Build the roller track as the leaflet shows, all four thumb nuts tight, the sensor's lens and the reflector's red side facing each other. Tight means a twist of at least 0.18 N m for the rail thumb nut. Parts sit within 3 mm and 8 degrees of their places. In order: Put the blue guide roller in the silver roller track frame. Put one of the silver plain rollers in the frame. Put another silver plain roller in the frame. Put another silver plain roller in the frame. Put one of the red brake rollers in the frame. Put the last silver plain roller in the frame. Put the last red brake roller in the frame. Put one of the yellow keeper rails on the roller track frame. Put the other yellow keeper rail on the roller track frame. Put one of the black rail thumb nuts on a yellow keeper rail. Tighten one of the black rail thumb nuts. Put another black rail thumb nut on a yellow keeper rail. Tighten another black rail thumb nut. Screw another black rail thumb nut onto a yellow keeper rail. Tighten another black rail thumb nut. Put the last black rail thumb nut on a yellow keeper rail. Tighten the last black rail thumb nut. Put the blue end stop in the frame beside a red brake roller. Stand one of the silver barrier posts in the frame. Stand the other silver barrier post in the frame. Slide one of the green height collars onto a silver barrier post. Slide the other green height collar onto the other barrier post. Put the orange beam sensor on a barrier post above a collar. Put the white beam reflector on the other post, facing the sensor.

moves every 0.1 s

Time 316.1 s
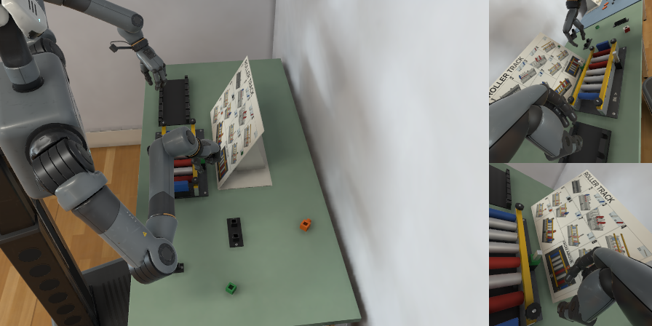C547 R469752490502600501562499578018t516522623i526571625m506543575r487540567e447720379 L414743583500600499420501559024t517473623i525433625m506433625r487460567e334642569

R515499438499533500500
R516500438499533500500
R516501437499533500500
R515501437499534500500e472494472
R515501438499534500500e474493476
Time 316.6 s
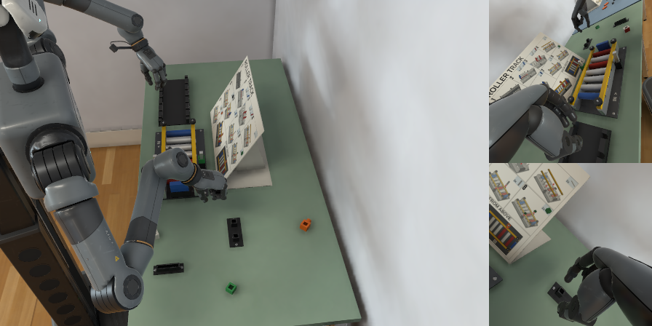C547 R478752453501600501598499522018t516522623i526571625m506543575r487540567e431719361 L414743584500600499420501559024t517473623i525433625m506433625r487460567e334642569

R515502438499533500500e473494479
R515504438499533500500e473496483
R516507438499533500500e474497487
R516511438499533500500e475498490
R515515438499533500500e477500494
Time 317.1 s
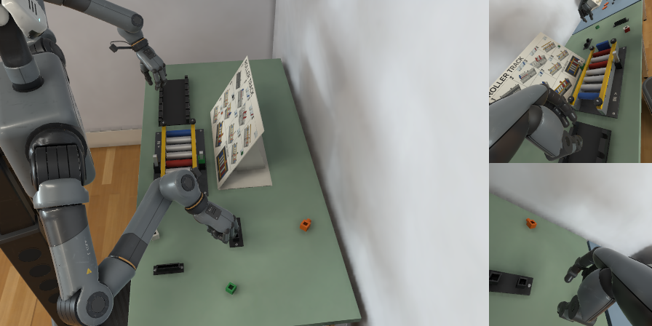C547 R487754420501600501593500462018t516522623i526571625m506543575r487540567e416716352 L414743584500600499420501559024t517473623i525433625m506433625r487460567e334642569

R514520441499531500500e480503498
R513525446499529500500e484506502
R510531460499522499500e489507505
R505536479499511499500e493506505
R501534493e496504504
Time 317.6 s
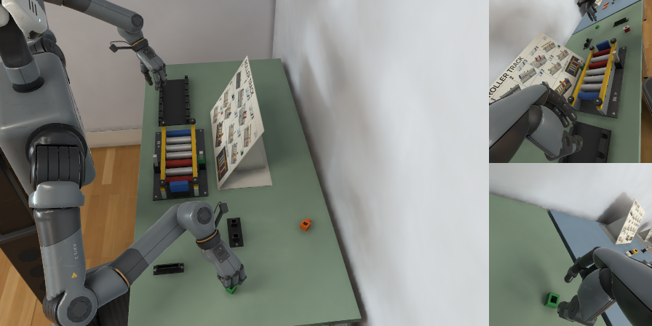C547 R492768397501600500568499427018t516522623i526571625m506543575r487540567e409719353 L414743583500600499420501559024t517473623i525433625m506433625r487460567e334642569

R499523498e498502503
R499512500500500500500e499501501
R500505500
hold
hold
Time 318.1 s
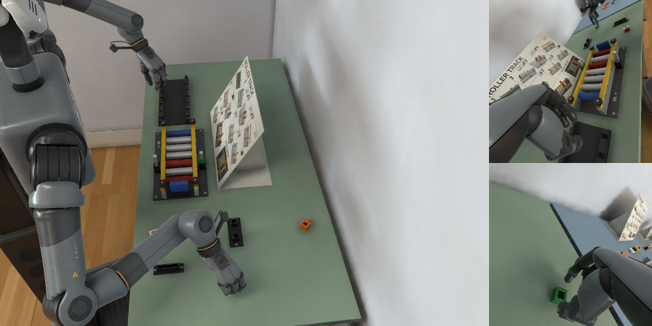C547 R492775397501600500568499427018t516522623i526571625m506543575r487540567e408719354 L414743584500600499420501559024t517473623i525433625m506433625r487460567e334642569

hold
R500507499
R500514499
R500514500
R499510500
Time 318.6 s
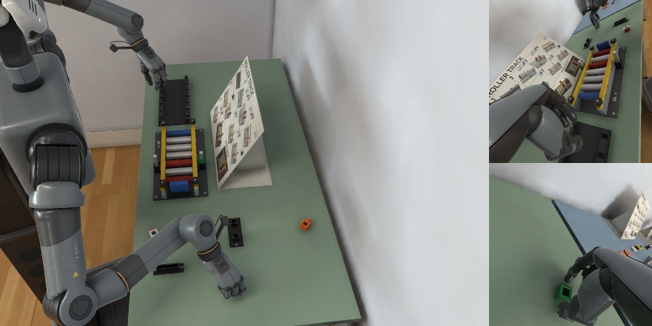C547 R492780396501600500568499427018t516522623i526571625m506543575r487540567e408720355 L414743584500600499420501559024t517473623i525433625m506433625r487460567e334642569

R500506500
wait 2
Rt501502500i500498500
Rt500508500i499492500
Rt500506500i499493500
Rt500505499i499496499m500500499r500500499
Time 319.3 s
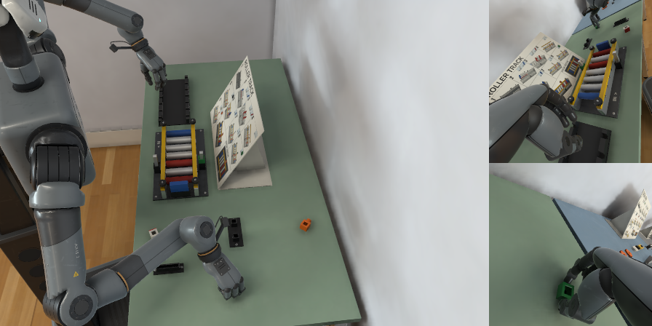C547 R492781396501600500568499427012t517526623i525567625m506543575r487540567e408720355 L414743584500600499420501559024t517473623i525433625m506433625r487460567e334642569

Rt500500501i500498500m500501500r500499500
Rt501502499i500496499
Rt501507499i499490498m500500498r500500498
Rt502514496i499486495m500500497r500500497
Rt501514496i499486495
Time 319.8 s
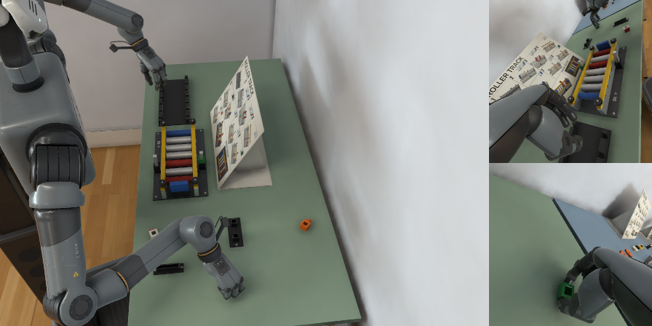C547 R492781396501600500568499427008t517528623i525562624m506544573r487540565e408720355 L414743584500600499420501559024t517473623i525433625m506433625r487460567e334642569

Rt502515496i499486495m500500497r500500497
Rm500500497r500500497
Rm500500497
Rm500500497r500500497
R500498500
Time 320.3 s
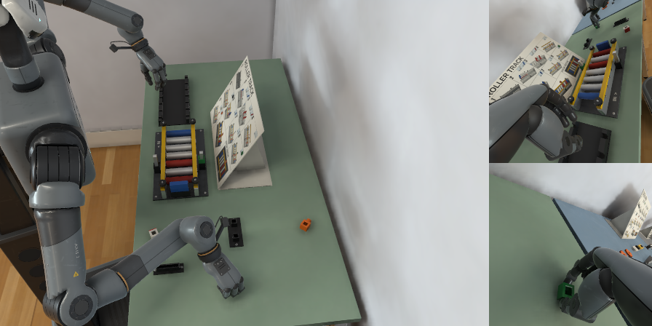C547 R492781396501600500568499427007t515529623i525562624m506544569r487540561e408720355 L414743584500600499420501559024t517473623i525433625m506433625r487460567e334642569

R500489500m500500497r500501497
R499476501
R496460505500498500500e502493493
R492450513500494500500m500501498r500501499e504491491
R483457529500484500500e504491491
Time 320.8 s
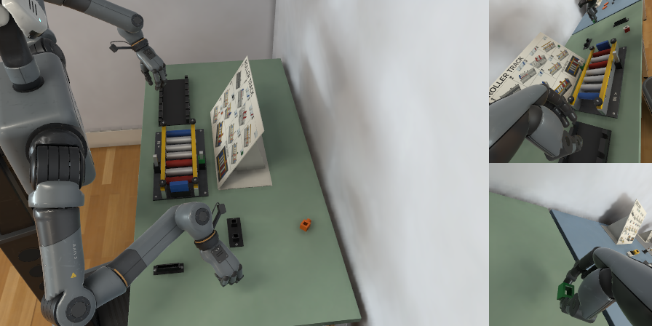C547 R491765399502600500571499430007t515529623i525562624m506544565r487541558e408718352 L414743584500600499420501559024t517473623i525433625m506433625r487460567e334642569

R474470543500475501500e504491491
R469478550500471501500t504515496m500500499r500501499e507491493
R468482553500470500500e511494497
R468487555500469500500e510501503
R467492556500468501500e488522520
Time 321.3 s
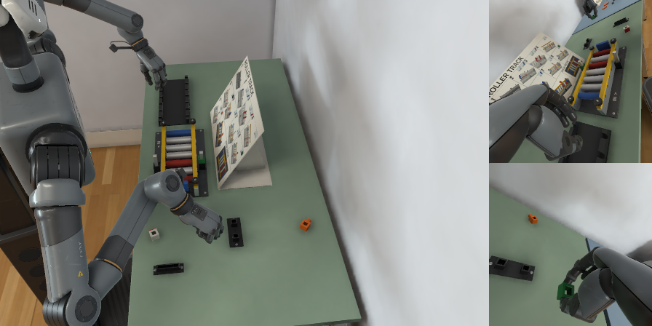C547 R477753422502600500595498468008t516529623i525562624m506545564r486542557e413715350 L414743584500600499420501559024t517473623i525433625m506433625r487460567e334642569

R466496556501468501500e474532531
R466498556501468500500e485525526
R466499556501468500500e506514518
R467500555501469501500e519509517
R468501554501469501500e524509520
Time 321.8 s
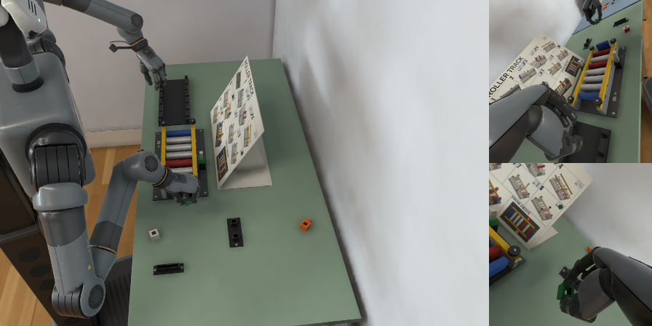C547 R457751455501600500595499532008t516529623i525562624m506545564r486543556e410726363 L414743584500600500420501559024t517473623i525433625m506433625r487460567e334642569

R467501555501468501500e526510524
R466501556501468501500e527510529
R466501556500469501500e528509534
R467502556501469500500e528508538
R467503555501468501500
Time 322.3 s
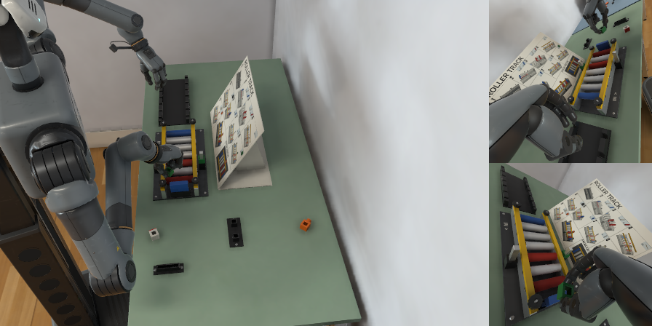C547 R440752485501600500561499579008t516529623i525562624m506545564r486543556e425732380 L414743584500600500420501559024t517473623i525433625m506433625r487460567e334642569

R467504554500469501500
R469504552501470501500
R474507542501475501500
R481510531501482501500
R490513516501491501500
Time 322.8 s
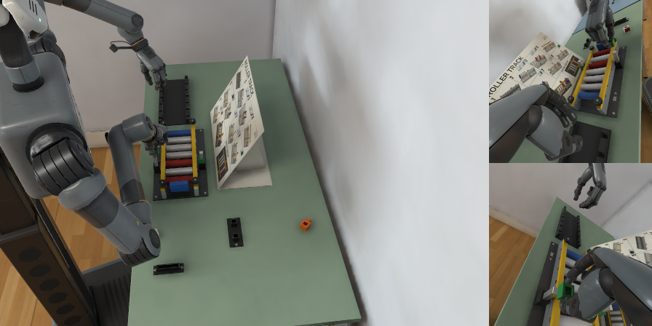C547 R425755510500600500517500599007t516529623i525562624m506545564r486543556e435732401 L414743584500600499420501559024t517473623i525433625m506433625r487460567e334642569

R497513504
R500509499
R500504499500500500500
R500501500
hold
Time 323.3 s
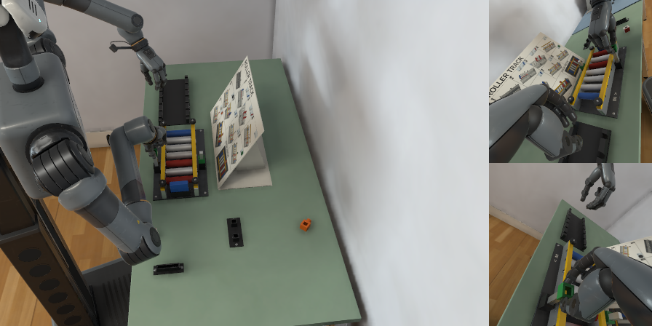C547 R424758511500600501515499599007t516529623i525562624m506545564r486543556e435733401 L414743584500600499420501559024t517473623i525433625m506433625r487460567e334642569

hold
R501501500500503501500
R501503500500505502500
R500506500
R500508500
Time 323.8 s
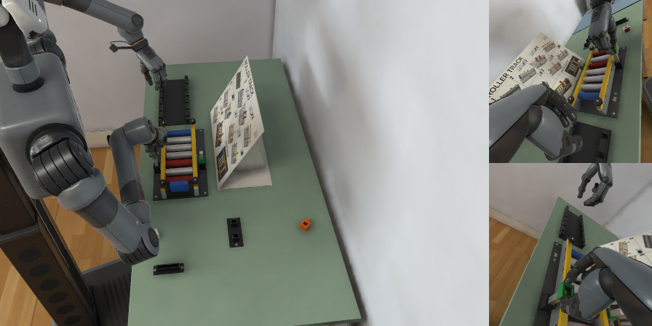C547 R424760511498600501519500598007t516529623i525562624m506545564r486543556e433733401 L414743584500600499420501559024t517473623i525433625m506433625r487460567e334642569

R500512500
R500516500
R500520500
R500521500
R500516499
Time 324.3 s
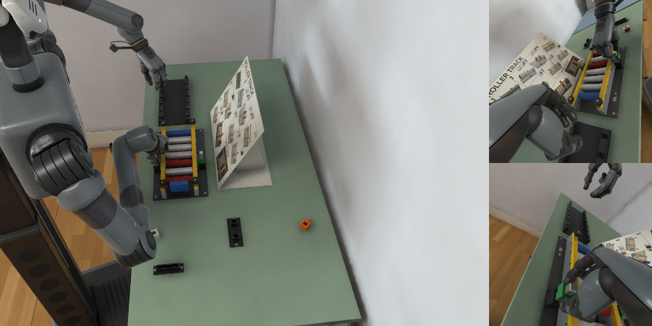C547 R424769512498600501519500598008t516529623i525562624m506545564r486543556e432734399 L414743584500600499420501559024t517473623i525433625m506433625r487460567e334642569

R500511499t505515496i499486495
R500506500
hold
hold
Rt503511497i499489496
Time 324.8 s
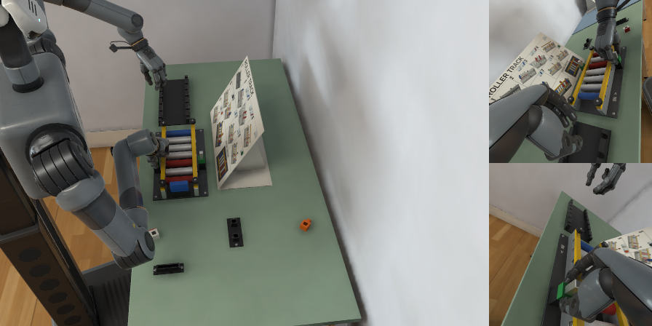C547 R424771511498600501519499598008t516529623i525562624m506545564r486543556e431734399 L414743583500600500420501559024t517473623i525433625m506433625r487460567e334642569

Rt501504499i500496499
Rt500499500i500501500
Rt500499500
Rt500498500i500502500
Rt500498500i500502500
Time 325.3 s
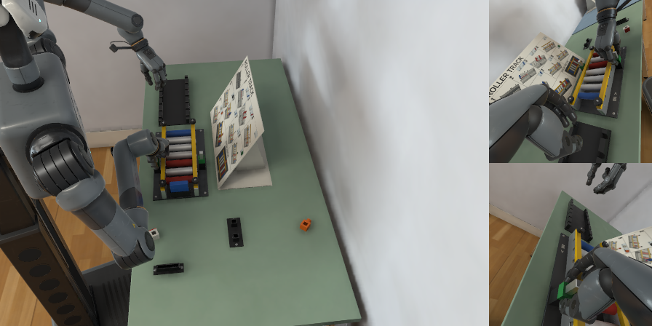C547 R424772511498600501519500598011t516527623i525564624m506545564r486543556e431734399 L414743584500600499420501559024t517473623i525433625m506433625r487460567e334642569

Rt500497500i500504500
Ri500503500
Ri500503500m500499505r500499504
Rt501499500m500500506r500498506
R500498500i500502500m500500506r500498508
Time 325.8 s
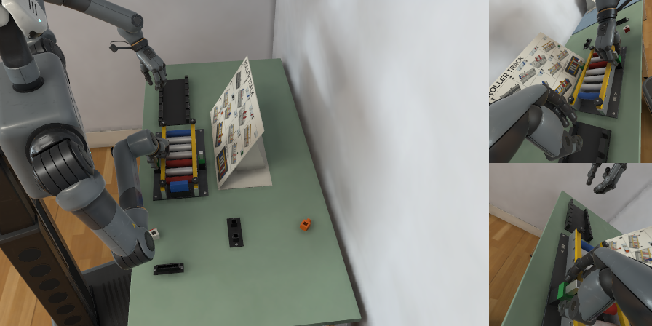C547 R424772511498600501519500598015t516524623i525568624m506544567r487541560e431734399 L414743584500600499420501559024t517473623i525433625m506433625r487460567e334642569

R500492500m500500506
R500485500m500500505r500500504
R500475500m500499504e507497505
R500468500m500500502r500500502e508497507
R500468500e507498508
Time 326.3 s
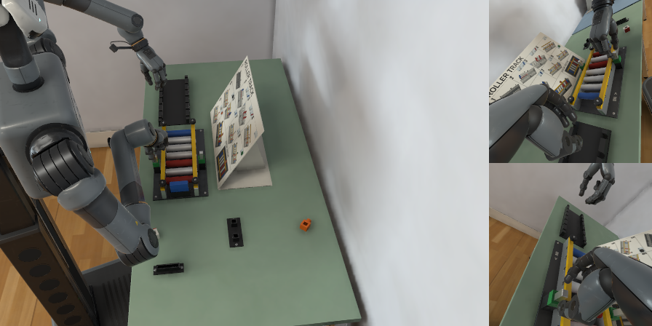C547 R424761511498600501519499598016t517524623i526569624m506544574r487540566e433733400 L414743584500600499420501559024t517473623i525433625m506433625r487460567e334642569

R500472500
R500480500
R500488500
R500494500
hold
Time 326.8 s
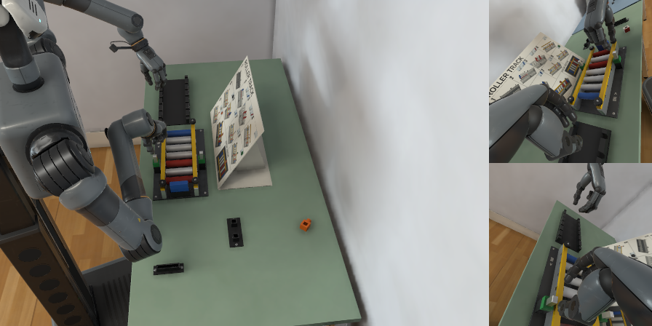C547 R424752511498600501519499598016t517524623i526569624m506544574r487540567e435733403 L414743584500600499420501559024t517473623i525433625m506433625r487460567e334642569

hold
hold
B499500505
B495500519
R499500500 L499500500 B491500536
B490500543
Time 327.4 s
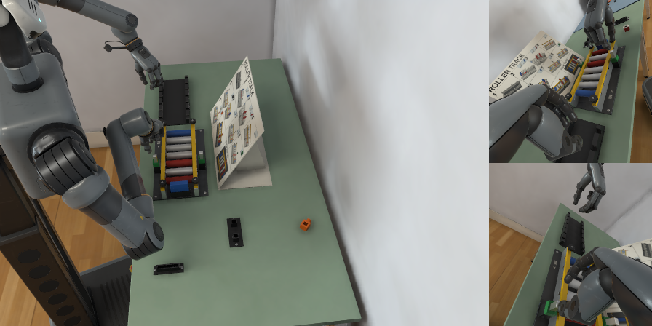C547 R420752514498600501514500599016t517524623i526569624m506544575r487540567e436733406 L406743585500600500417500555024t517473623i525433625m506433625r487460567e326642567

L496499500 B491500536
B495500518
R503501499 L504500499
hold
hold
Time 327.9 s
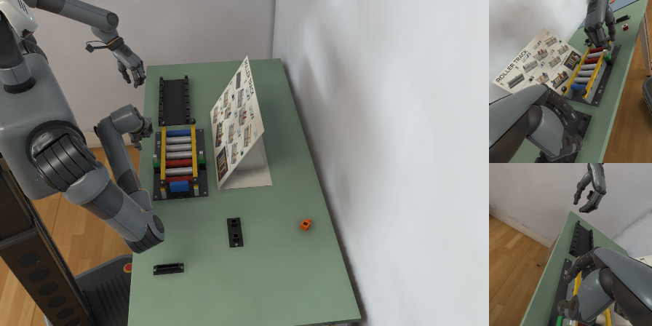C547 R412752516498600501507500600016t517524623i526569624m506544575r487540567e436733410 L393743586500600500413501549024t517473623i525433625m506433625r487460567e315642563

hold
hold
hold
hold
L501500500
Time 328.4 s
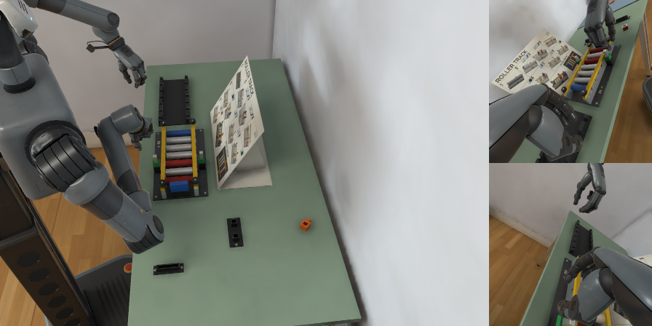C547 R412752516498600501508500600016t517524623i526569624m506544575r487540567e436733410 L394743586501600499413501550024t517473623i525433625m506433625r487460567e316642563

hold
R500500499t500497500i500503500
R506500494500503500500
R516501487500507500500
R529503475500512500500
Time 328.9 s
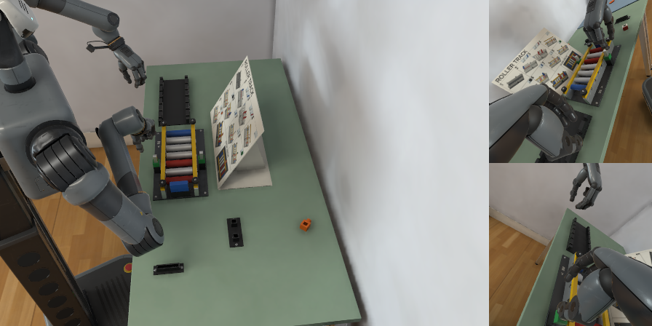C547 R414752514498600501511500599019t517522623i526572625m506544575r487540567e436733406 L393743586501600499413501550024t517473623i525433625m506433625r487460567e316642563

R540505466500516500500
R545506461500518500500
R547506460500519499500
R547505460499519499500
R547505461499519500500
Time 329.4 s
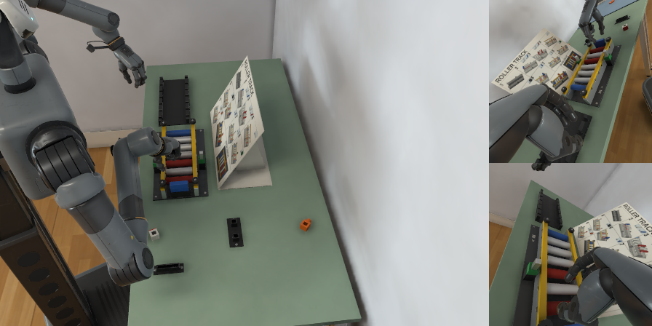C547 R439755493498600501544500590020t517521623i526572625m506544575r487540567e433730383 L394743586500600499413501550024t517473623i525433625m506433625r487460567e316642563

R548506462500520500500
R550506463500521499500
R551506465499522499500
R551507467499523499500e495494486
R552507468499524499500e496496491
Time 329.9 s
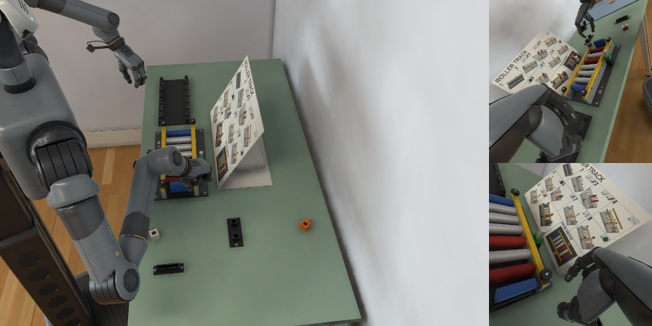C547 R466758473499600502575500566020t517521623i526572625m506544575r487540567e428725369 L394743586500600499413501550024t517473623i525433625m506433625r487460567e316642563

R553507469499525499500e497499497
R554507471500525500500
R555508473500525500500
R556508476499527499500
R557508479499530499500
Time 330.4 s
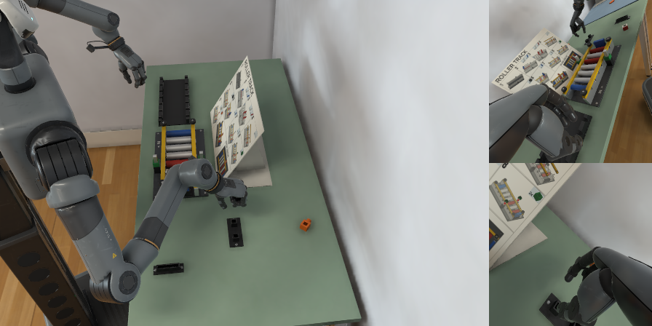C547 R492762458499600502596500529020t517521623i526572625m506544575r487540567e428726372 L394743586500600500413501550024t517473623i525433625m506433625r487460567e316642563

R558508482499532499500
R559509485499532499500e524505535
R560509491500532499500e530501542
R560509496500534499500e534497550
R558509502499534500500
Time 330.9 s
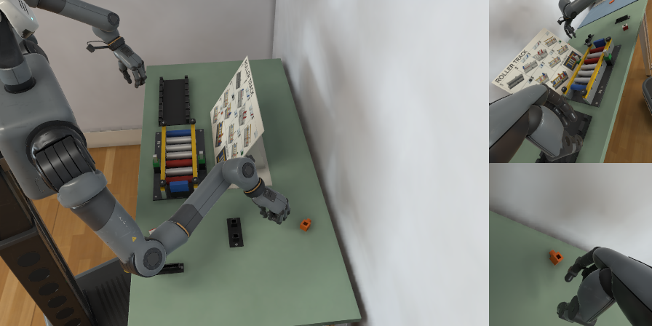C547 R527768449500600501593500464020t517521623i526572625m506544575r487540567e442728392 L394743586500600500413501550024t517473623i525433625m506433625r487460567e316641563

R555509506499534500500
R547507508499530499500
R537507508499524499500
R522507506500514499500
R508509503500505499500
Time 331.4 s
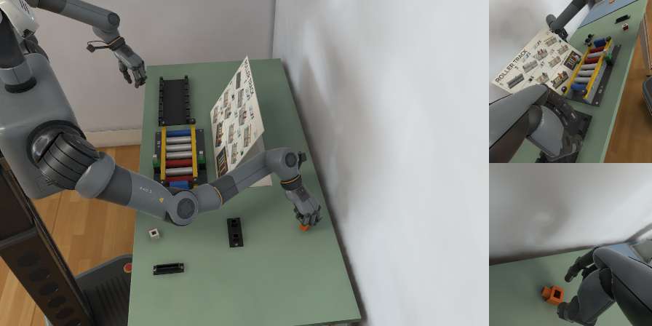C547 R550773452499600500566501425020t517521623i526572625m506544575r487540567e458716420 L394743587500600500413501550024t517473623i525433625m506433625r487460567e316641563

R501507501
R499502501500500499500
hold
R500501501
hold
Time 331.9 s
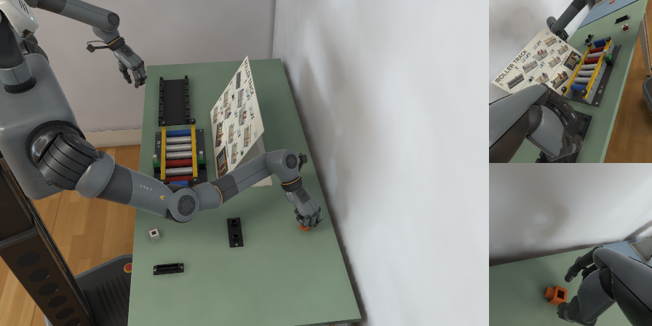C547 R550774452501600500565500424020t517521623i526572625m506544575r487540567e458716421 L394743586500600500413501550024t517473623i525433625m506433625r487460567e316642563

hold
R500505500
R500513500
R500515500
R500512500
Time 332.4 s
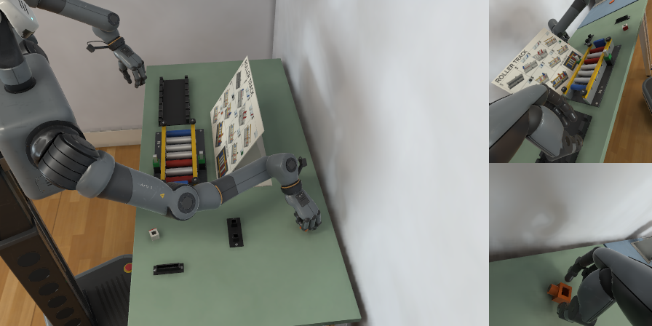C547 R550779452500600500565500424020t517521623i526572625m506544575r487540567e458716423 L394743586500600500413501550024t517473623i525433625m506433625r487460567e316642563

R500507500
hold
hold
Rt500502500
Rt500507500i499494500
Rt500511500i499490500
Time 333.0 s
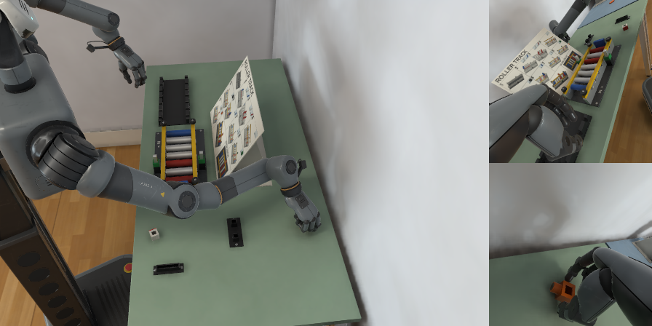C547 R550781452501600500565500424018t517523623i526571625m506544575r487540567e458716424 L394743586500600500413501550024t517473623i525433625m506433625r487460567e316642563

R500500500i499489500
Rt500502500i500498500
Rt501506498i500495498m500500498r500500498
Rt502512496i499489496m500500497r500500497
Rt502514496i499487496
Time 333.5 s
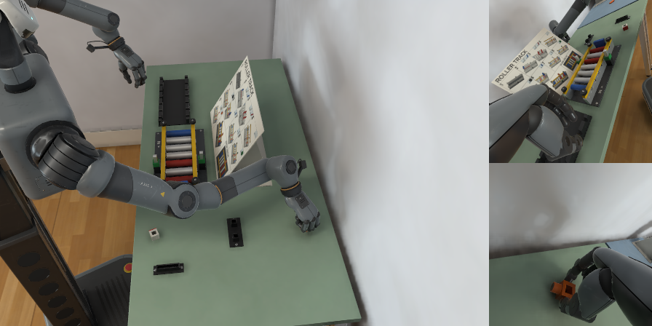C547 R550781452501600500565500424009t516529623i525565625m506544573r487540565e458716424 L394743586500600500413501550024t517473623i525433625m506433625r487460567e316642563

Rt502514496i499486495m500500497r500500497
Rm500500497r500500497
Rm500500497
Rm500500497r500500497
hold
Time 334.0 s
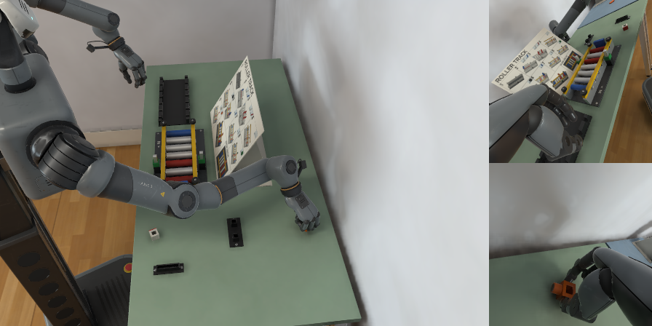C547 R550781452501600500565500424008t515530623i525564624m506544568r487540561e458716424 L394743586500600500413501550024t517473623i525433625m506433625r487460567e316642563

R500499500t504514496m500500497r500500497
R500492500
R500481500
R499465500m500500497r500501498
R497451500500499500500
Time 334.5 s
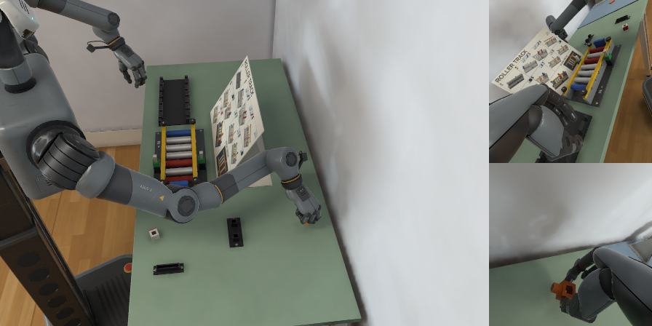C547 R550770452501600501565500424008t516530623i525564624m506544564r487541558e458716421 L394743586500600499413501550024t517473623i525433625m506433625r487460567e316642563

R486447503500492500500e498507477
R472451508499483501500m500501499r500502499
R459460512499475501500
R452468515500470501500
R448476518500468501500
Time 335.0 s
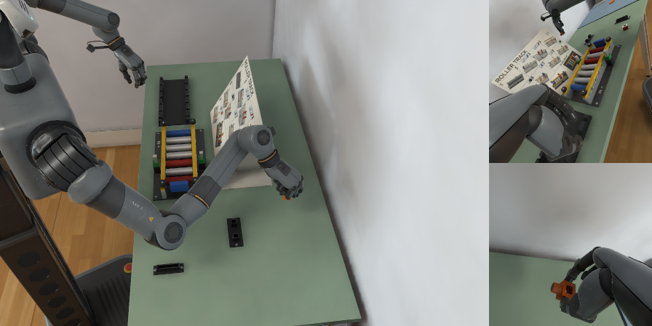C547 R531747458501600501590499456008t516530623i525564624m506545563r486543556e451723406 L394743586500600499413501550024t517473623i525433625m506433625r487460567e316642563

R447481520500467501500e481511470
R447488524500465501500e484507472
R447494527499463501500e486505476
R449498530500463501500e488503481
R450500533500463501500e492501485
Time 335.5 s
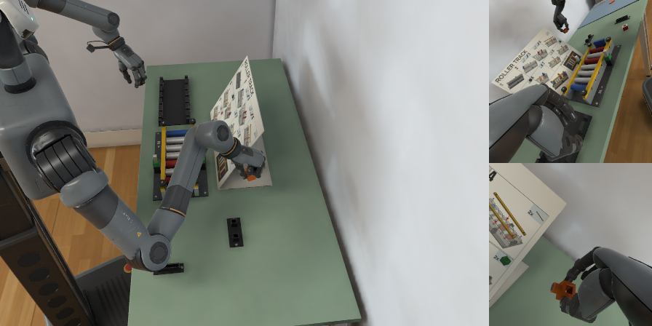C547 R506742471501600500599499514008t516530623i525564624m506545563r486543556e442727392 L394743586500600499413501550024t517473623i525433625m506433625r487460567e316642563

R452501536500463501500e497499490
R453501538500463501500
R456503541500463501500
R458504543501463501500
R460506546501463501500
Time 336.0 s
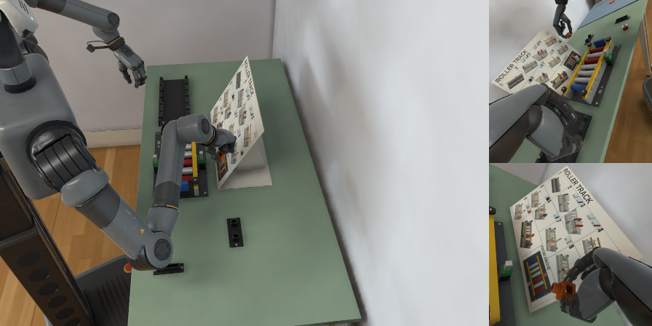C547 R482743492501600500568499573008t516530623i525564624m506545563r486543556e444726392 L394743586500600500413501550024t517473623i525433625m506433625r487460567e316642563

R462509548501464501500
R465511547500465501500
R469513545501466501500
R478520533501476501500
R488527517501489500500
